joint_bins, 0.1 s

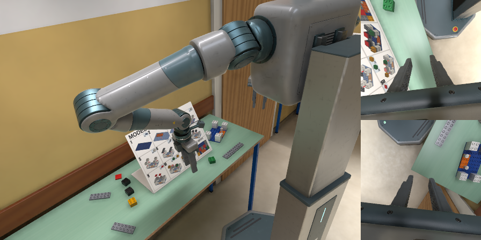R joints 48 48 -81 136 54 -94 141, 362 -200 209, 0 0 -100, 83 56 0, 39. L joints 44 74 -106 138 -147 58 -8, 241 322 133, 0 -13 -99, -100 -4 0, 45. Torso joints 916. Base. Camera -450 701 853, 76 -39 -52, -49 -87 -8

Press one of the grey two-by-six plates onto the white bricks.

128 128 128 128 128 128 128 77 131 136 129 120 140 121 105 91 128 128 128 128
